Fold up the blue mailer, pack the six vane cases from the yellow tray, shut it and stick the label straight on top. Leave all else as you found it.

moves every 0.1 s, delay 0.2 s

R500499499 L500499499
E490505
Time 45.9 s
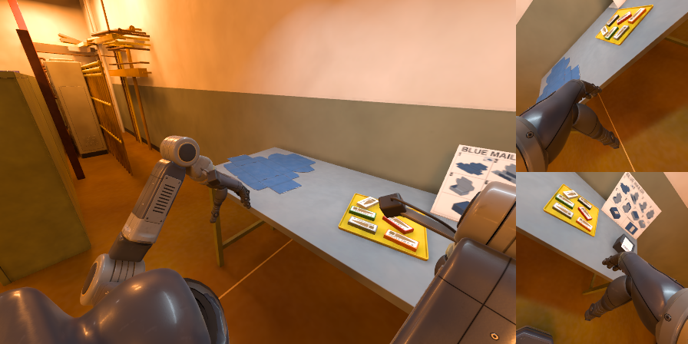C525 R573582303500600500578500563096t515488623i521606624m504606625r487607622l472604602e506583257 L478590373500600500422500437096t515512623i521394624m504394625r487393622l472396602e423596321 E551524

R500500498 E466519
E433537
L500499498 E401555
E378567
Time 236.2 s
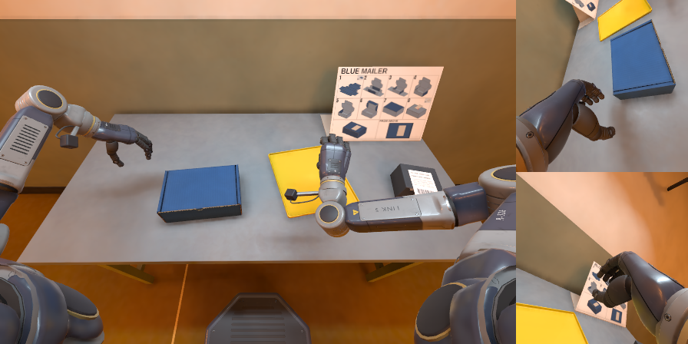C553 R548614356514553584509415552025t515527624i521567625m504567625r487568622l472570609e607573290 L400623354492599493415489449063t515492625i521414625m504414625r487413621l473411609e381581271 E500553

B475435494
B475435494
B475437495
B476439496
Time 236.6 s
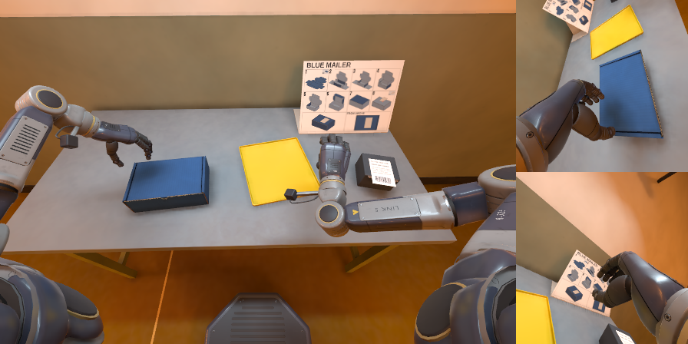C553 R548614356514553584509415552025t515527624i521567625m504567625r487568622l472570609e607573290 L400623354492599493415489449063t515492625i521414625m504414625r487413621l473411609e381581271 E500553

B477443495
B479447495
B481452496
B484457497
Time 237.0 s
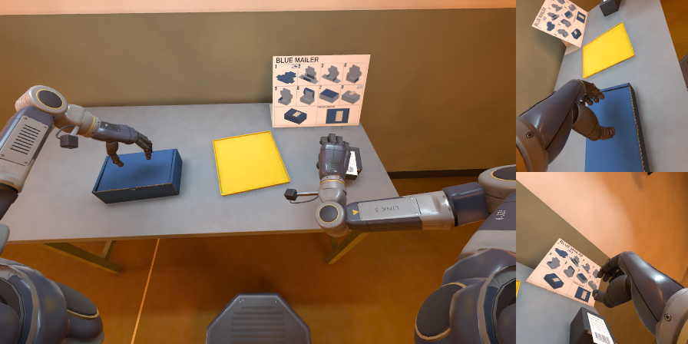C553 R548614356514553584509415552025t515527624i521567625m504567625r487568622l472570609e606573290 L400623354492599493415489449063t515492625i521414625m504414625r487413621l473411609e380581272 E500553

B486463497
B488469498
B491476498
B494484498
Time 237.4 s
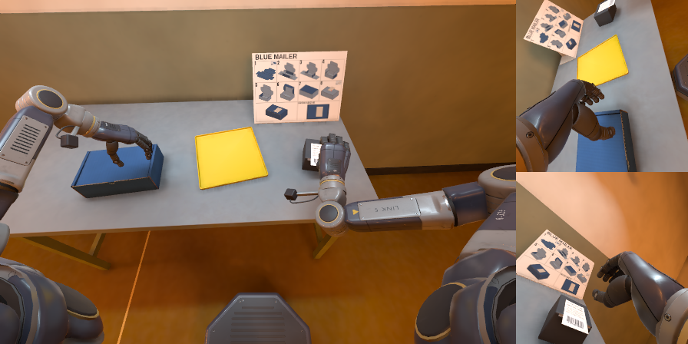C553 R548614356514553584509415552025t515527624i521567625m504567625r487568622l472570609e606573290 L400623354492599493415489449063t515492625i521414625m504414625r487413621l473411609e380581272 E500553

B497492499
hold
hold
hold
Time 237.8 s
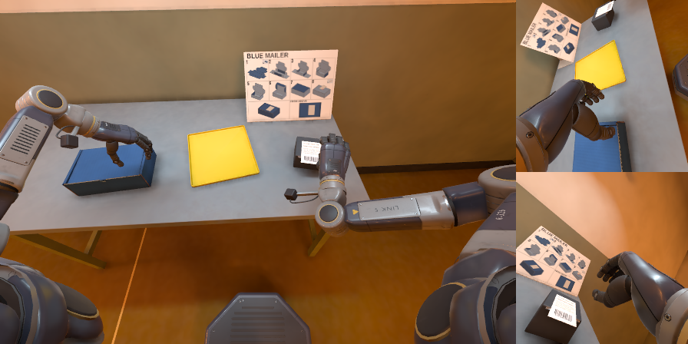C553 R548614357514553584509415552025t515527624i521567625m504567625r487568622l472570609e606573290 L400623354492599493415489449063t515492625i521414625m504414625r487413621l473411609e380581272 E500553

hold
hold
hold
hold
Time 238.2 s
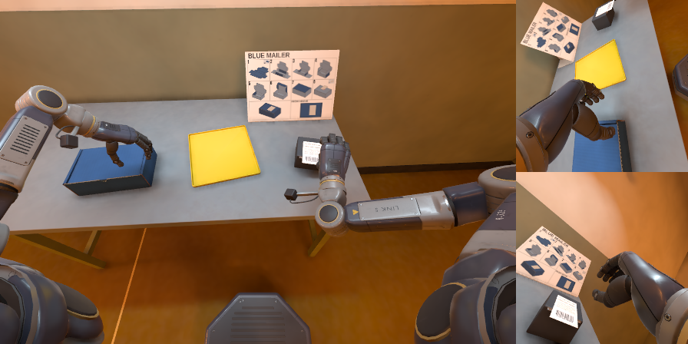C553 R548614356514553584509415552025t515527624i521567625m504567625r487568622l472570609e607573290 L400623354492599493415489449063t515492625i521414625m504414625r487413621l473411609e381581271 E500553

hold
R499515500e500520493
R498530500e497531492
R498536499e492528497
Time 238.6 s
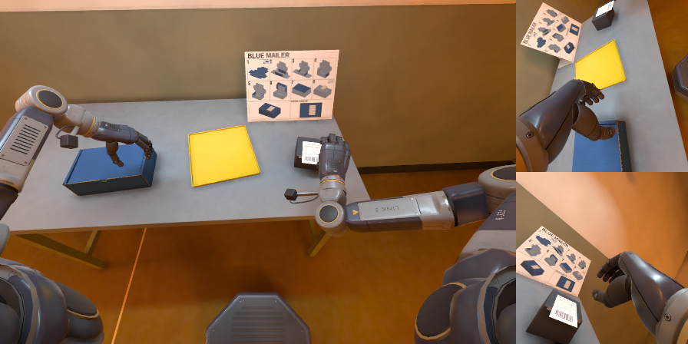C553 R548616357514553584509415552025t515527624i521567625m504567625r487568622l472570609e607577289 L400623354492599493415489449063t515492625i521414625m504414625r487413621l473411609e381581271 E500553

R497535500
R497535500e491529493
R497533499e493528490
R499520499e495516494
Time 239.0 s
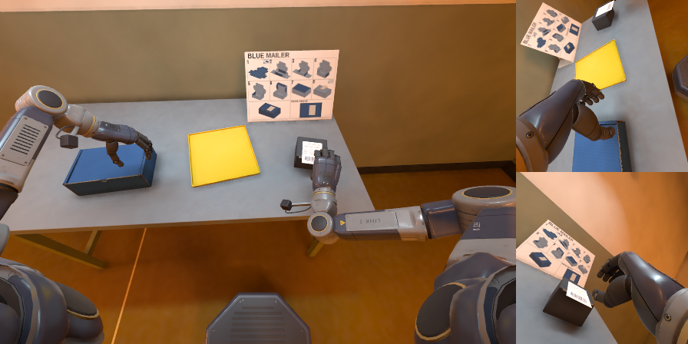C553 R546632357514553584509415552025t515527624i521567625m504567625r487568622l472570609e603589287 L400623354492599493415489449063t515492625i521414625m504414625r487413621l473411609e381581271 E500553

hold
R501500499
hold
R501500500
R502506506
